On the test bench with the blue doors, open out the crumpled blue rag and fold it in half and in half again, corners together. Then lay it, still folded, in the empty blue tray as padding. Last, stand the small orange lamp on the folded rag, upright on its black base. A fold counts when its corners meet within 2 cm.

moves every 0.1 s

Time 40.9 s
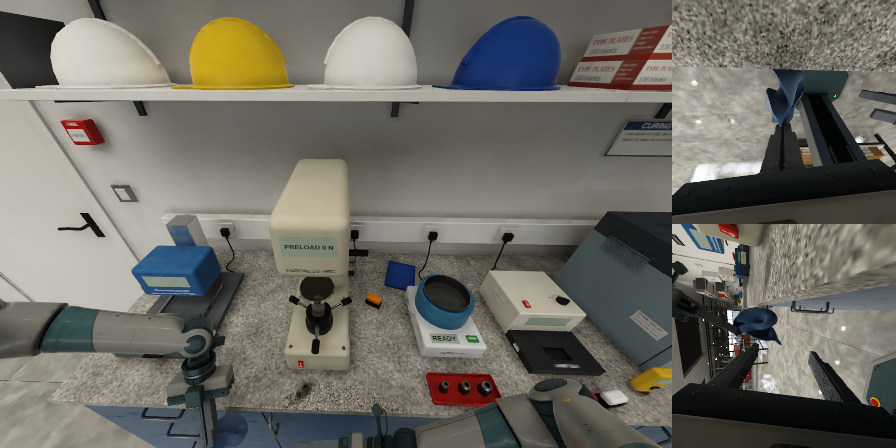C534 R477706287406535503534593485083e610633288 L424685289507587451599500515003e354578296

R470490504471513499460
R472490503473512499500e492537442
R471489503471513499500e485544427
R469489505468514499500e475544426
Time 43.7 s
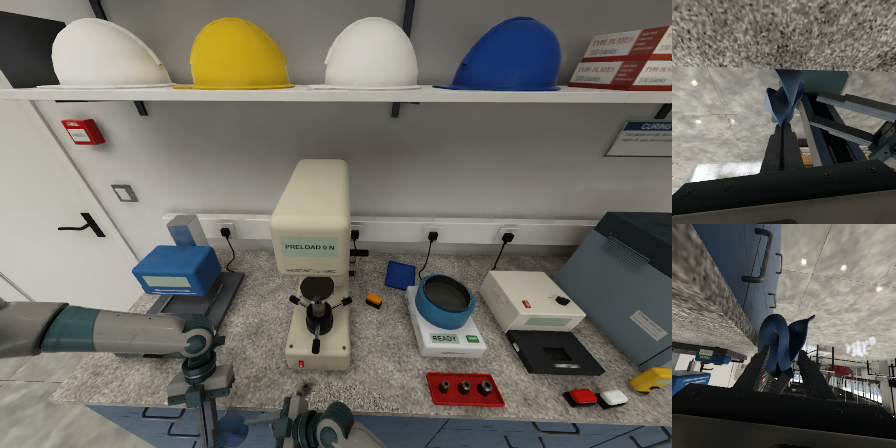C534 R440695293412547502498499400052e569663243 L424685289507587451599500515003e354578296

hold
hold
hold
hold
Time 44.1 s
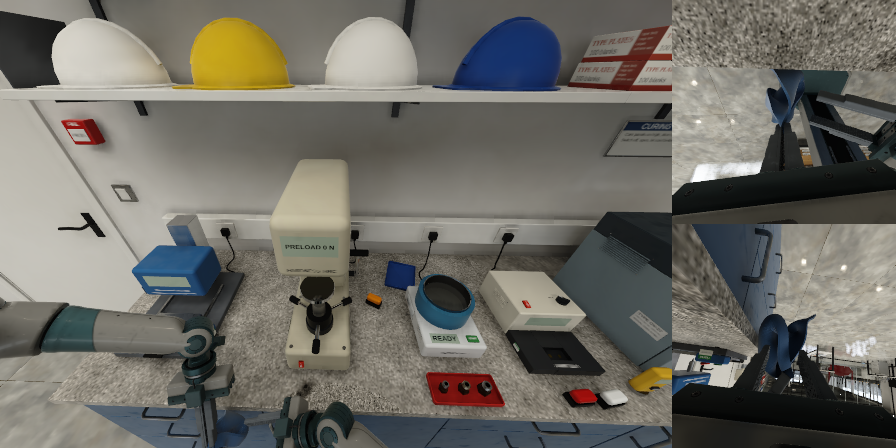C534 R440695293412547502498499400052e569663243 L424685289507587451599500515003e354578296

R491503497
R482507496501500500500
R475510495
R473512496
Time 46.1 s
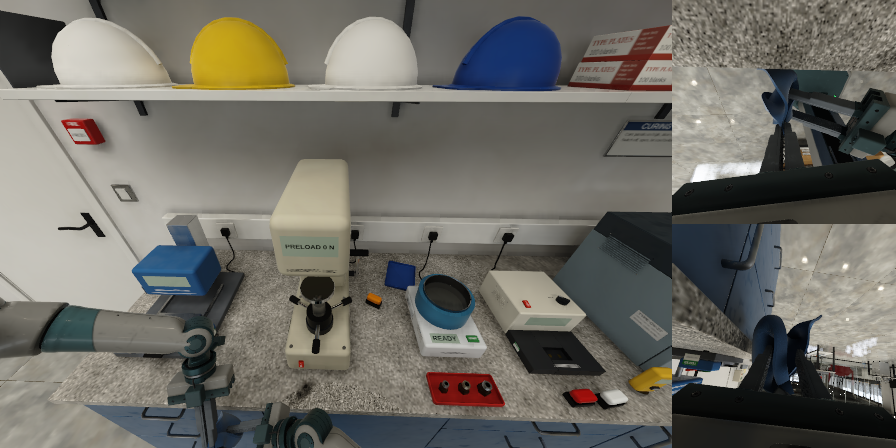C534 R427700291412547502498500400040e559664244 L424685289508587451599500515004e355578296

hold
R501499499501500500497
hold
R501499499500500500497
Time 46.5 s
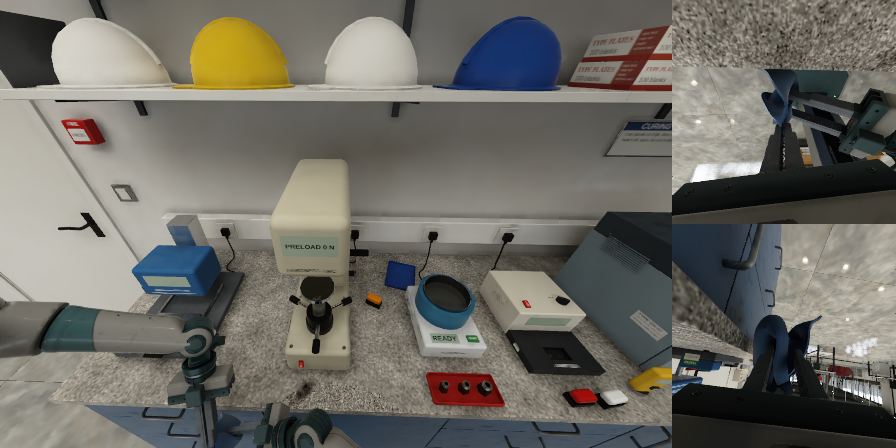C534 R427700291412547502498500400037e559664244 L424685289508587451599500515004e355578296

hold
R501499500500500500497
hold
R501499499500500500497
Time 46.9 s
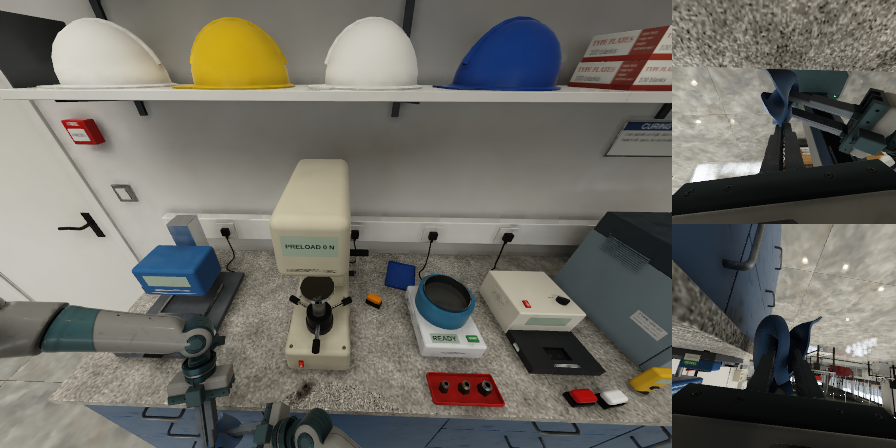C534 R428700292412547502498500400028e558664244 L424685289508587451599500515004e355578296

hold
R501499499500500500497
hold
R500499499500500500497
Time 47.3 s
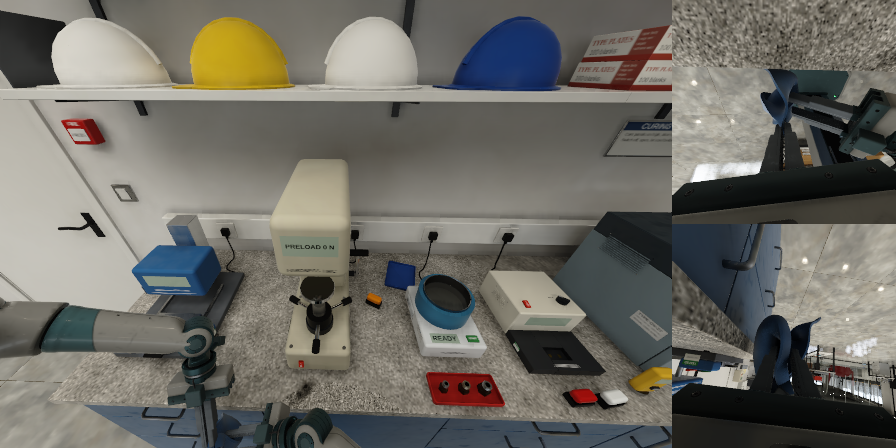C534 R428700292412547502498500400022e558664244 L424685289508587451599500515004e355578296

hold
R501499499500500500497
R501499499
R501499499500500500497
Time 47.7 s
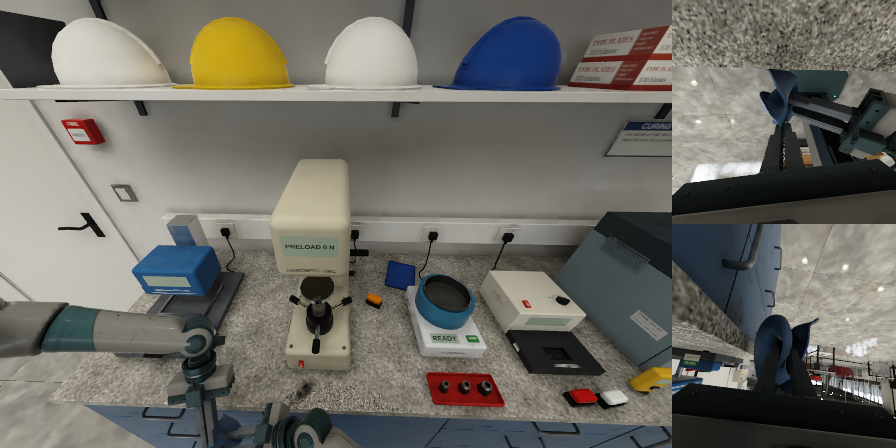C534 R428700292412547502498500400016e558664244 L424685289508587451599500515004e355578296

hold
R501499499500500501497
hold
R501499499500500500497
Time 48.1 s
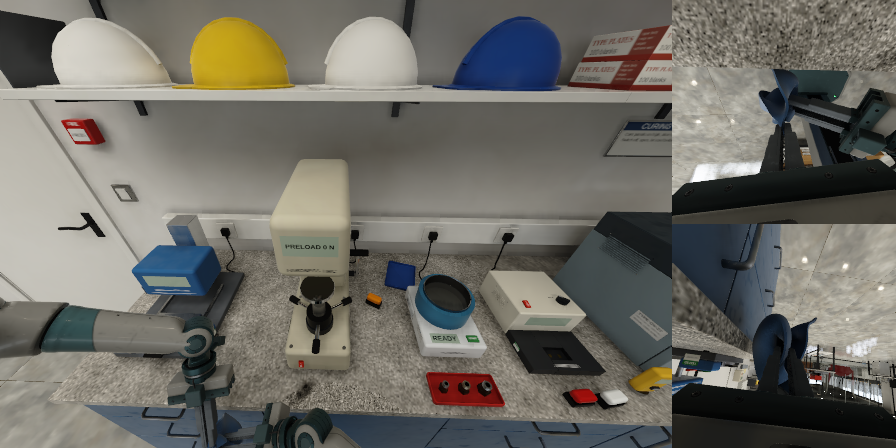C534 R428700292412547502498500400010e559664244 L424685289508587451599500515004e355578296

hold
R501499499501500500497
hold
R501499499500500500497
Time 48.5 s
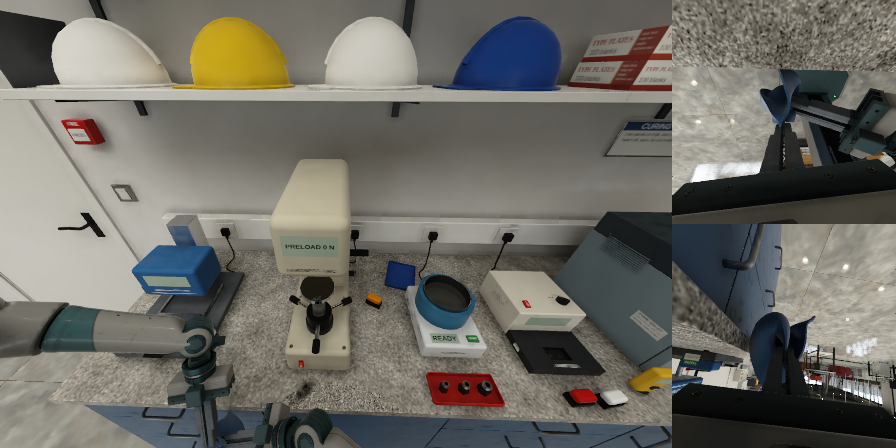C534 R428700292412547502498501400005e559664244 L424685289507587451599500515004e355578296

R501499499500500500500
hold
hold
hold
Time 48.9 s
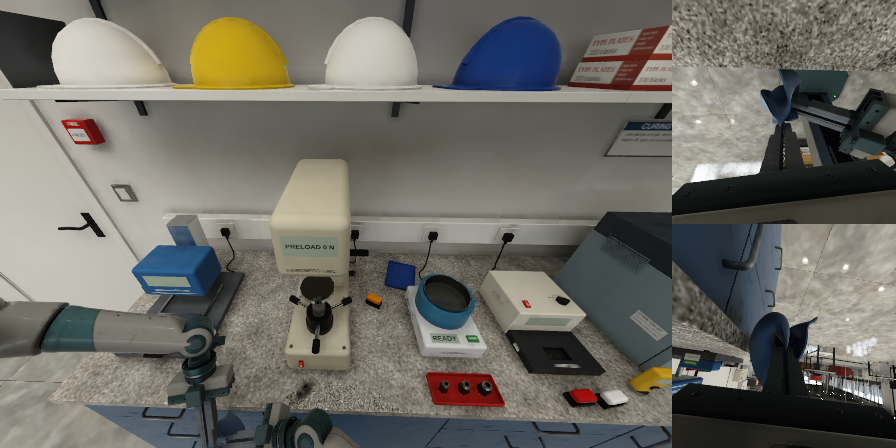C534 R428700292412547502497500400005e558664243 L424685289508587451599500515004e355578296

R501499499500500500507
hold
hold
hold
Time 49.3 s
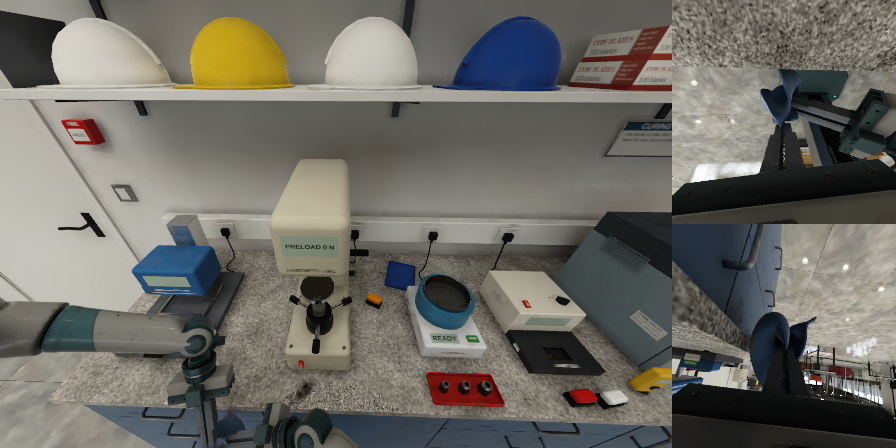C534 R428700292412547502497500400005e558664243 L424685289508587451599500515004e355578296

hold
R505502496500500500490
R509505492
R513508489
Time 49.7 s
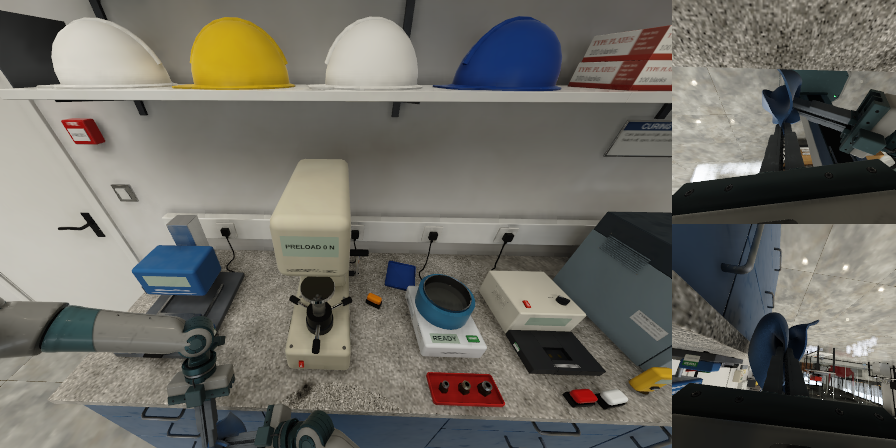C534 R429701290412547503497500400004e559664243 L424685289508587451599500515004e355578296

R515509488
R515509488500499501500
R515510488
R515510487
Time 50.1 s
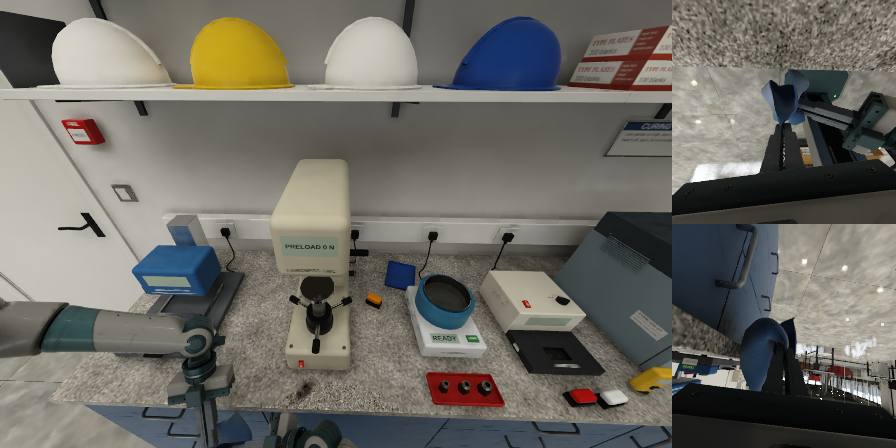C534 R433705287412547502498501400004e564664240 L424685289508587451599500515004e354578296

R514509488
R511506491
hold
hold
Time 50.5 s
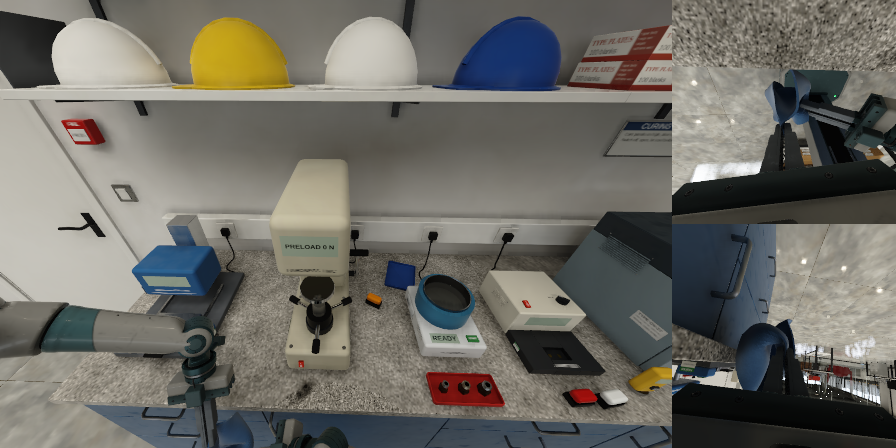C534 R436707285412547502498501400004e567664238 L424685289508587451599500515004e354578296

hold
hold
hold
hold
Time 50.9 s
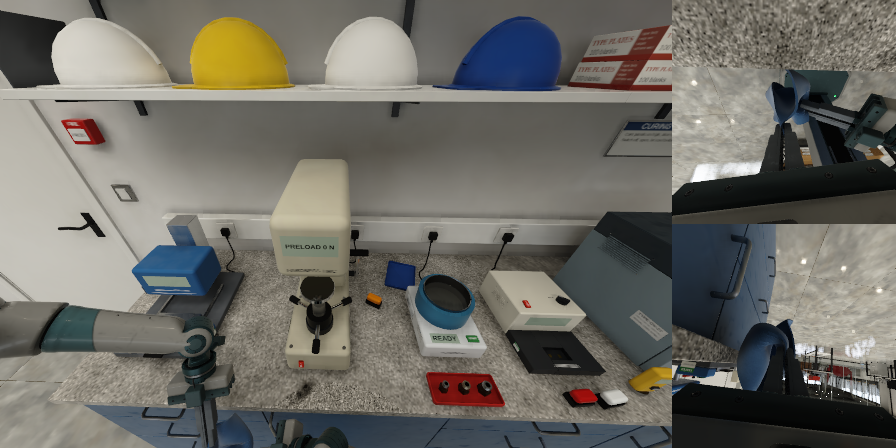C534 R437707285412547502498500400004e568664238 L424685289508587451599500515004e354578296

hold
hold
hold
hold
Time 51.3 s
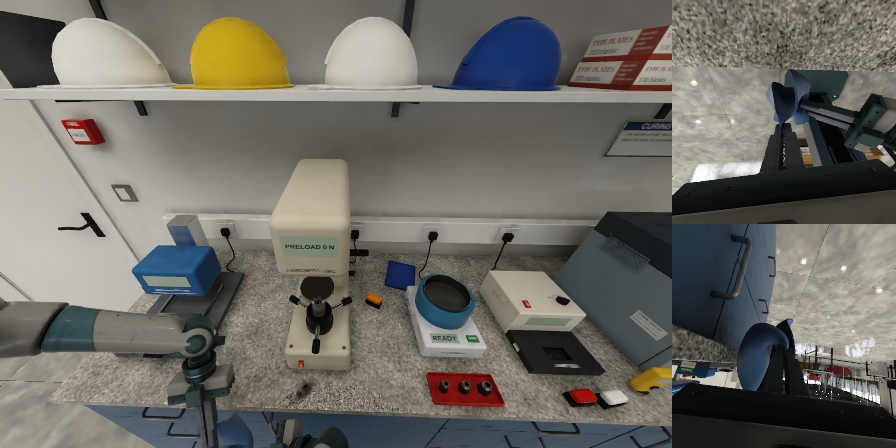C534 R437707285412547502498500400004e568664238 L424685289508587451599500515004e354578296

hold
hold
hold
hold
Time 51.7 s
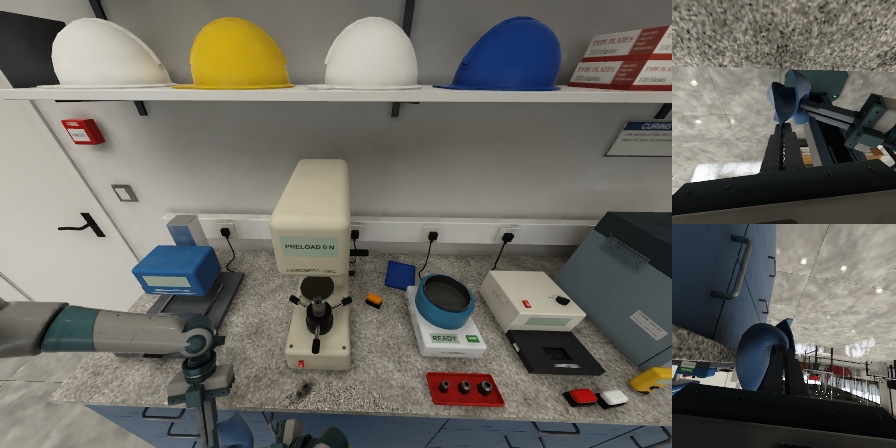C534 R437707285412547502498500400004e568664238 L424685289508587451599500515004e354578296

hold
hold
hold
hold
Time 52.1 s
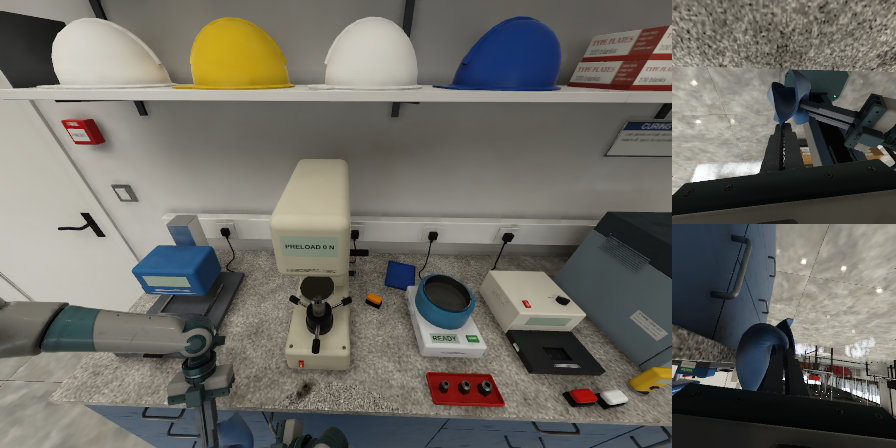C534 R437707285412547502498500400004e568664238 L424685289508587451599500515004e354578296

hold
hold
hold
hold
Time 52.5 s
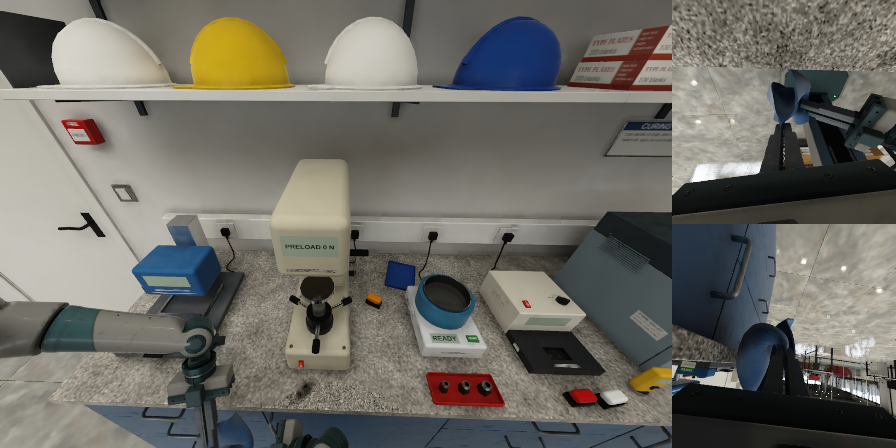C534 R437707285412547502498500400004e567664238 L424685289508587451599500515004e354578296

hold
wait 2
R509508496499500502500 L501499499500500500490
R517518494499500505500
R525526493500500507500
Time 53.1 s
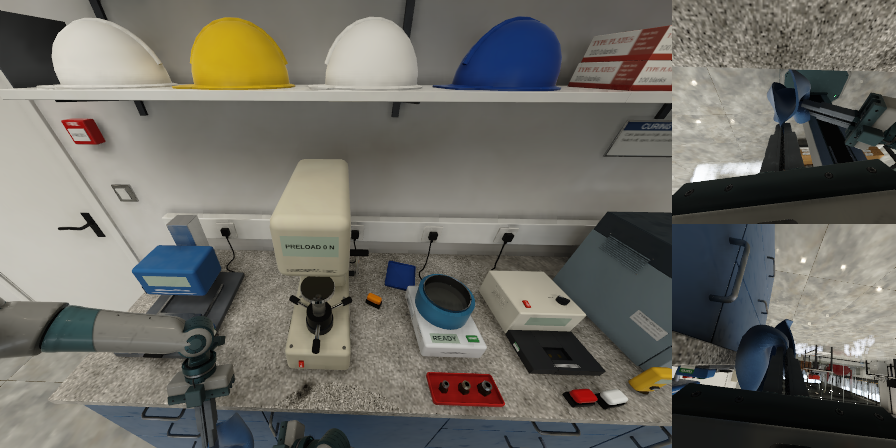C534 R438709284411545502498500400004e570664238 L424685289508587451599500515003e355578296

R528529493500500508500 L501499499
R529529495500500508500
R529530494500500508500
R529530494500501507500
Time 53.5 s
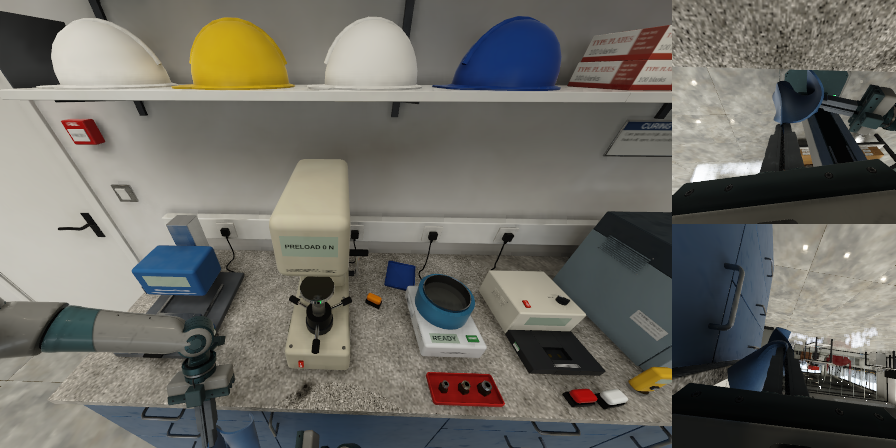C534 R446718282407537501498500400004e577663240 L424685289508587451599500515003e354578296

R527528493500501507500
R521520495500501505500
R513512497500500503500
hold
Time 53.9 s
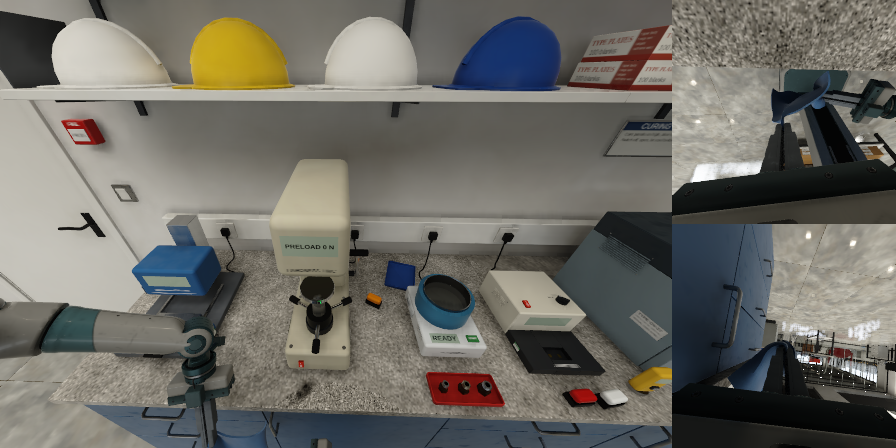C534 R453725281405531502498500400004e577663235 L424685289508587451599500515003e354578296

hold
hold
hold
hold
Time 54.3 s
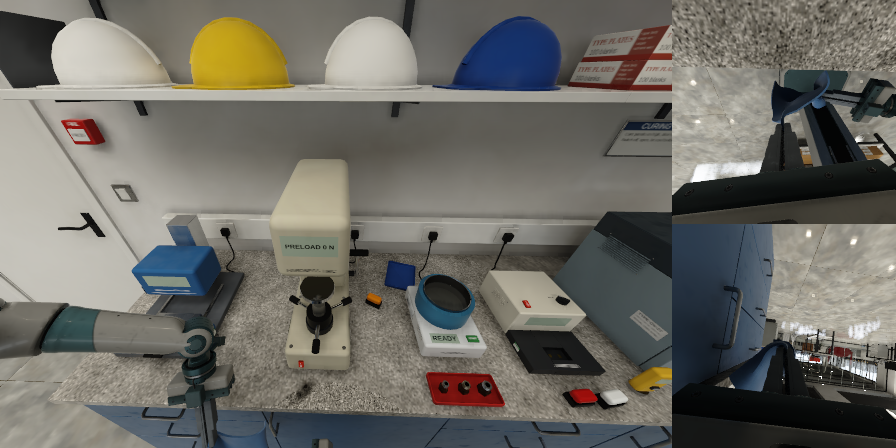C534 R453725281405530502498500400004e577663235 L424685289508587451599500515003e354578296

hold
hold
hold
hold
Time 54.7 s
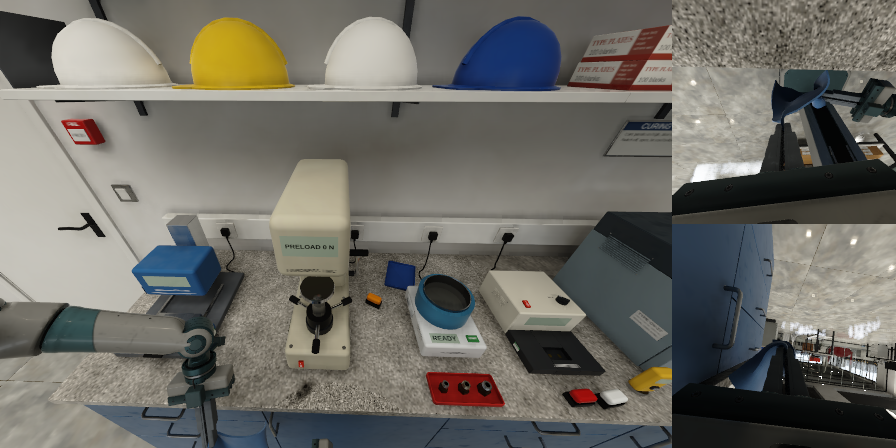C534 R453725281405530502498500400004e577663235 L424685289508587451599500515003e354578296

hold
R501499499500500500500
hold
hold
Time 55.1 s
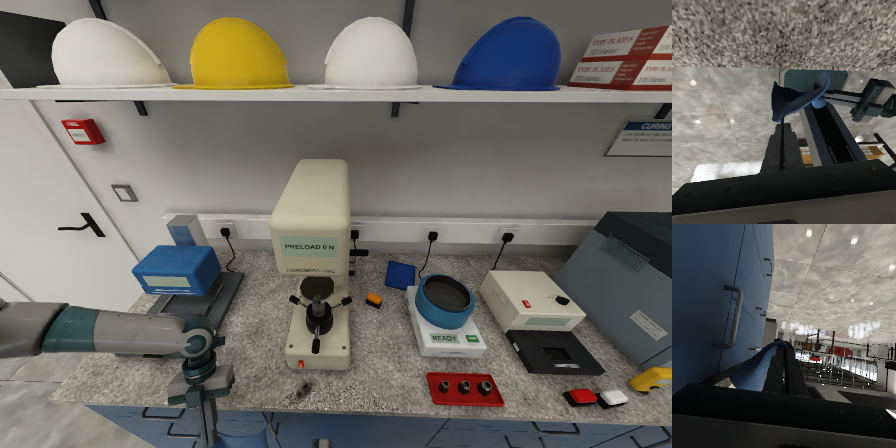C534 R453725281405530502498500400004e576663234 L424685289508587451599500515003e354578296

hold
R501500499500500499540
R501501499500500499540
R501500499500500500538
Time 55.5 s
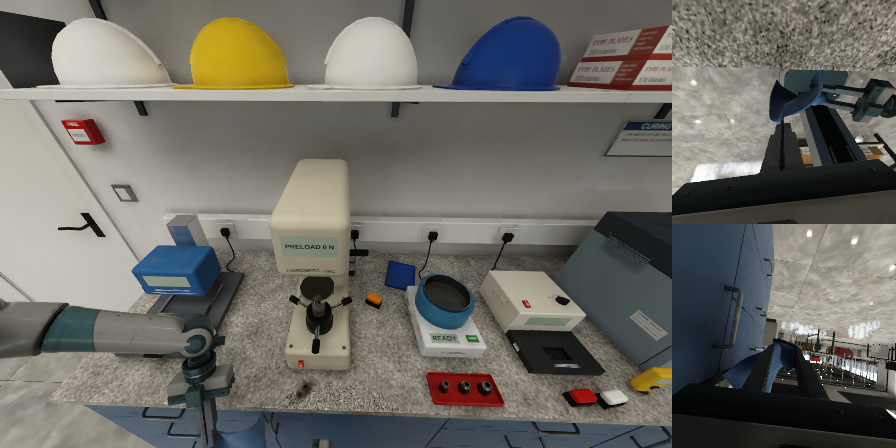C534 R454726281405530502497500400045e577663234 L424685289508587451599500515003e354578296

hold
hold
hold
hold
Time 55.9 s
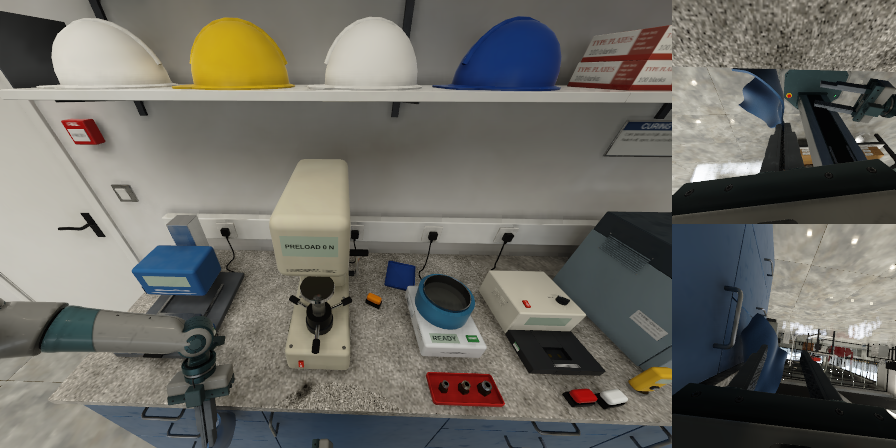C534 R454725281405530503497500400060e576663234 L424685289508587451599500515003e354578296

R509497498499499499500
R523495497499499498500
R536491497502499498500
R542488498505499499500
